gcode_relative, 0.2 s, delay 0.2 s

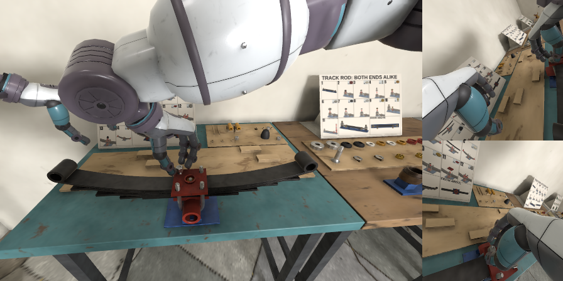R 601 55 126, -1 0 -100, 74 -68 0, 22, tips 21 37 153, 34 79 154, 9 79 154. L 719 299 169, 17 -20 -96, -63 73 -26, 57, tips 21 -19 153, 30 -97 155, 6 -96 155. Base. Head -4 31. Camera 270 -6 394, 85 -6 -52, -7 -100 0

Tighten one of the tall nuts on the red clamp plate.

T1 G91 G1 X0.0 Y-0.2 Z-0.3 A0.1 B0.0 C22.2 S22.4
T2 G91 G1 X0.0 Y0.0 Z0.0 A0.0 B0.0 C0.0 S56.7
